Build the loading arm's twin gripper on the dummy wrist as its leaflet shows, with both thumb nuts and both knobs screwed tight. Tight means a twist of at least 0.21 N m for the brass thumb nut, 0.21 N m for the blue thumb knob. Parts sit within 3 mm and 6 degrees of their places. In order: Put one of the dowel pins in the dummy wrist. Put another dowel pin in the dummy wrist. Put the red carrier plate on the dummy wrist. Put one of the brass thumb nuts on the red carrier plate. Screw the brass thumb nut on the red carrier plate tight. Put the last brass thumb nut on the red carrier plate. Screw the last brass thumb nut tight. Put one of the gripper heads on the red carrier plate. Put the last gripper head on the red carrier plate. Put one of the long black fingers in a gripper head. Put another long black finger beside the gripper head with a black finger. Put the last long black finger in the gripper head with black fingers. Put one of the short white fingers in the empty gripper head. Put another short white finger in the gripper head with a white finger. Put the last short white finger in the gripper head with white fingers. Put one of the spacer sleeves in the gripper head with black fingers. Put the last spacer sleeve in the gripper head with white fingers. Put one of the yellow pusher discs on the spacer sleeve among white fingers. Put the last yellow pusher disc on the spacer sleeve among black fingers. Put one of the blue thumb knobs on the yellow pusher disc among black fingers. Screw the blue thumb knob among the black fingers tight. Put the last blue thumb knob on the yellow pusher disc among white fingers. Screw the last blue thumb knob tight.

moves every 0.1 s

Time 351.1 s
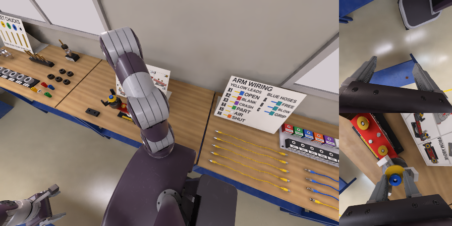C561 R453668356500600501570499571037e469549326 L375673229500600500560500420090e409556217 E431561

R501499499500483500500
R501499499500467500500
R501499499500454500500
R501499499500446500500
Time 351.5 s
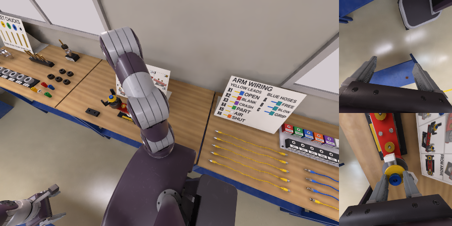C561 R453668356500600501532499595037e469549326 L375673229500600500560500420090e409556217 E431561

R501499499499444500500
R501499499499442500500
R501499499500442500500
R500499499500443500500
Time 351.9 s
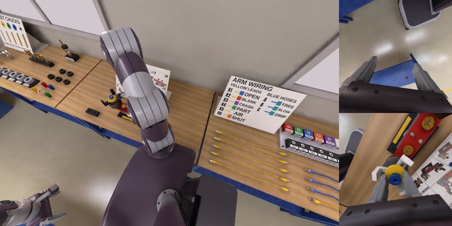C561 R453668356500600500449500586037e469549326 L375673229500600500560500420090e409556217 E431561

R500499499500443500500
R501499499500443500500
R501499499500443500500
R501499499500442500500
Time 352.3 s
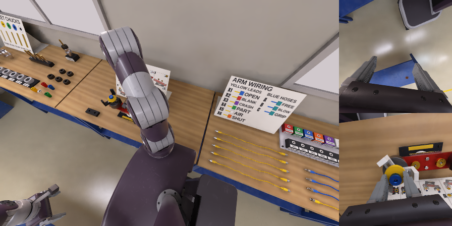C561 R453668356500600500402500518037e469549326 L375673229500600500560500420090e409556217 E431561

R501499499500442500500
R501499499500443500500
R501499499500442500500
R501499499500442499500
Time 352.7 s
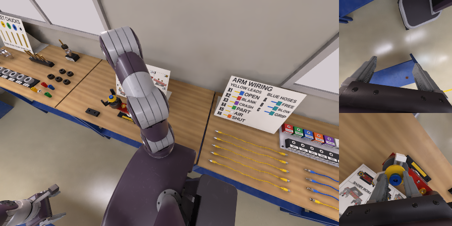C561 R453668356500600500423500437037e469549326 L375673229500600500560500420090e409556217 E431561

R501499499500442499500
R501499499500443500500
R501499499500442500500
R501499499500443500500
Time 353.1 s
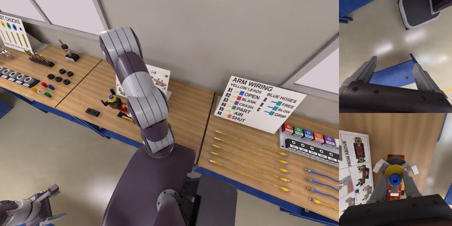C561 R453668356500600500498500400037e469549326 L375673229500600500560500420090e409556217 E431561

R501499499500442500500
R501499499500442500500
R501499499500442500500
R501499499500444500500
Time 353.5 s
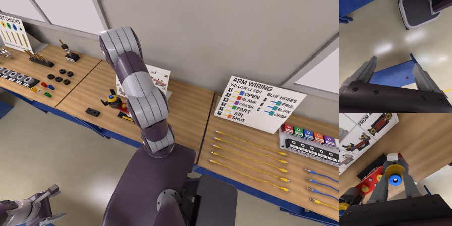C561 R453668355500600500575500434037e469549326 L375673229500600500560500420090e409556217 E431561

R501499500500449500500
R501499500500459500462
R501499499500476500500
hold
